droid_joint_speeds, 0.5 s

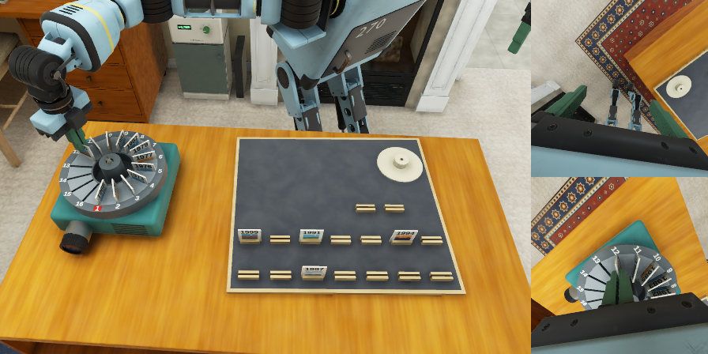R joints 107 127 -87 67 -86 90 -89, 5 -815 148, -1 0 -100, -49 87 1, 2. L joints 124 37 -75 113 108 -106 80, 407 145 284, 0 0 -100, 0 -100 0, 110. Torso joints 439. Base. Camera 736 -804 818, -50 34 -80, 56 83 0

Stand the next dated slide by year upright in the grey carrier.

[0.03, 0.00, -0.07, 0.01, 0.00, -0.05, 0.01, 1.00, 0.00, 0.00, 0.00, 0.00, 0.00, 0.00, 0.00, 0.00, 0.000, 0.000, 0.000, 0.000]
